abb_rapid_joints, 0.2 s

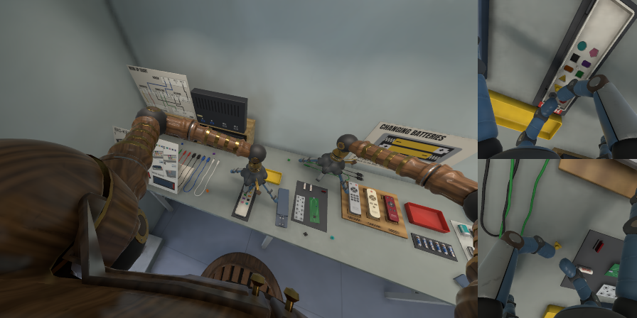R joints 41 79 -110 82 81 -69 -109, 740 -257 39, 0 1 -100, -90 44 0, 17, tips 0 -19 163, 144 0 159, 0 18 163, -146 0 158. L joints 40 77 -115 116 67 -74 64, 534 102 50, 0 -1 -100, -95 31 0, 7, tips 0 13 163, 145 0 158, 0 -13 163, -145 0 158. Torso joints 401. Base. Head 20 52. Camera 109 25 839, 58 21 -79, 34 -94 0
T_ROB_R: MoveAbsJ [41.3,78.9,-109.8,82.4,81.1,-68.6,-109.0], vmax, fine, tool0;
T_ROB_R: g_MoveTo 17.3;
T_ROB_R: Set_thumb [0.0,-18.7,163.0];
T_ROB_R: Set_index [144.4,-0.2,159.1];
T_ROB_R: Set_middle [0.4,18.2,162.6];
T_ROB_R: Set_ring [-145.8,0.1,157.6];
T_ROB_L: MoveAbsJ [39.6,77.3,-114.7,115.7,67.0,-73.8,63.9], vmax, fine, tool0;
T_ROB_L: g_MoveTo 6.8;
T_ROB_L: Set_thumb [0.0,13.2,163.3];
T_ROB_L: Set_index [145.5,0.0,157.9];
T_ROB_L: Set_middle [-0.3,-13.2,163.3];
T_ROB_L: Set_ring [-145.5,0.0,157.9];
Set_torso [400.8];
Set_base [0.0,0.0,0.0];
Set_head [20.0,51.6];

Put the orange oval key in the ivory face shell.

T_ROB_R: MoveAbsJ [41.3,78.8,-109.9,82.4,81.0,-68.6,-109.0], vmax, fine, tool0;
T_ROB_R: g_MoveTo 17.0;
T_ROB_R: Set_thumb [0.0,-18.7,162.9];
T_ROB_R: Set_index [146.1,-0.2,158.1];
T_ROB_R: Set_middle [0.4,18.3,162.6];
T_ROB_R: Set_ring [-145.7,0.1,157.7];
T_ROB_L: MoveAbsJ [41.3,78.0,-115.4,117.3,66.6,-73.6,63.6], vmax, fine, tool0;
T_ROB_L: g_MoveTo 10.4;
T_ROB_L: Set_thumb [0.0,15.2,163.3];
T_ROB_L: Set_index [145.8,0.0,158.1];
T_ROB_L: Set_middle [-0.3,-15.2,163.3];
T_ROB_L: Set_ring [-144.9,0.0,158.0];
Set_torso [401.8];
Set_head [19.9,51.6];
